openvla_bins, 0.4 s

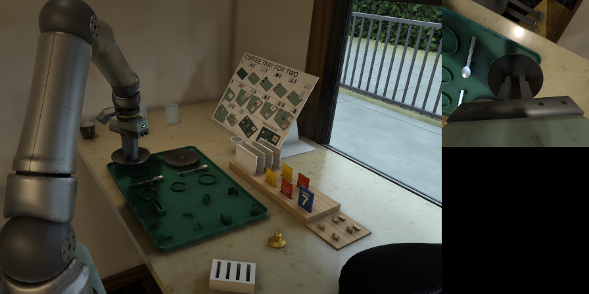R -271 24 1127, -3 90 43, -87 -24 44, 18. Base. Camera 566, 3 -90 -43

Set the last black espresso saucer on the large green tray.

144 148 120 128 128 128 61 128 128 128
